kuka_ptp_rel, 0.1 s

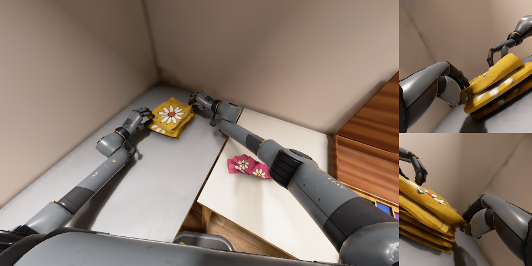R joints 53 11 -61 37 -1 27 54, 730 109 850, 39 60 -70, 38 59 71, 1, tips 17 39 123, 24 56 125, 6 57 124, -13 51 121. L joints -3 43 -18 91 7 20 33, 613 300 844, 74 -34 -58, -53 23 -82, 7, tips 17 -38 122, 25 -60 124, 6 -62 124, -14 -58 121. Torso joints 623. Base. Camera 126 8 1372, 62 7 -78, 11 -99 0

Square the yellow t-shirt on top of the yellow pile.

R: PTP_REL {A1 -0.03, A2 0.06, A3 0.02, A4 0.11, A5 -0.02, A6 -0.04, A7 0.01}
R: GRIP(0.0)
L: PTP_REL {A1 -0.64, A2 -0.99, A3 0.65, A4 0.31, A5 -0.30, A6 0.00, A7 -0.90}
L: GRIP(3.6)
